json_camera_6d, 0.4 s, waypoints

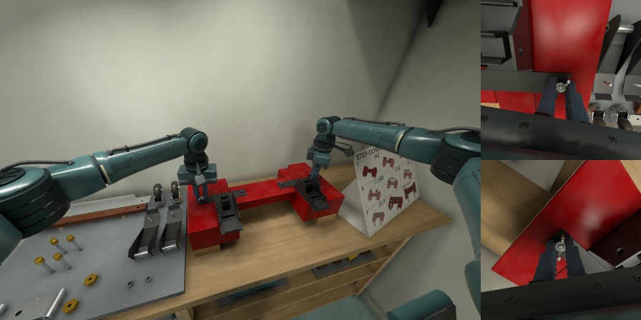R 293 64 643, -1 85 52, -29 50 -82, 14. L -129 126 540, -1 86 52, -99 4 -9, 14. Base. Head -15 31. Camera 528, 0 -86 -52
{"right": {"position": [0.293, 0.064, 0.643], "rotation": [0.956, 0.160, -0.245, -0.292, 0.500, -0.815], "gripper": 0.014}, "left": {"position": [-0.129, 0.126, 0.540], "rotation": [0.102, 0.514, -0.852, -0.995, 0.042, -0.094], "gripper": 0.014}, "base": [0.000, 0.000, 0.000], "head": [-0.269, 0.542]}

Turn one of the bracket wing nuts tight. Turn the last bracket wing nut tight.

{"right": {"position": [0.294, 0.065, 0.642], "rotation": [0.652, 0.396, -0.646, -0.758, 0.337, -0.558], "gripper": 0.000}, "left": {"position": [-0.127, 0.126, 0.540], "rotation": [-0.444, 0.458, -0.770, -0.896, -0.234, 0.377], "gripper": 0.000}, "base": [0.000, 0.000, 0.000], "head": [-0.268, 0.542]}
